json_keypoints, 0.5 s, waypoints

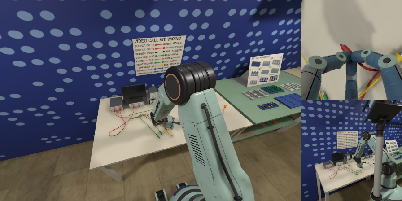R 441 -74 59, 23 -57 -79, -35 71 -61, 1, tips 0 -9 146, 8 3 143, -7 3 143. Base. Head -14 44. Camera 52 190 731, 70 -17 -69, -24 -97 0
{"arm": {"points": [412.8, -5.6, 153.1, 444.3, -81.3, 64.9, 437.1, -66.7, 52.2], "thumb": [0.0, -8.5, 146.2], "index": [8.0, 3.2, 143.1], "middle": [-7.0, 3.4, 143.0]}, "base": [0.0, 0.0, 0.000], "head": [-0.244, 0.767]}

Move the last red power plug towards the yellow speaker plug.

{"arm": {"points": [429.2, -32.4, 106.1, 445.7, -121.5, 26.8, 443.0, -107.1, 12.7], "thumb": [0.0, -5.0, 144.9], "index": [0.7, 0.6, 138.9], "middle": [-0.3, 1.2, 139.5]}, "base": [0.1, 0.0, 0.000]}
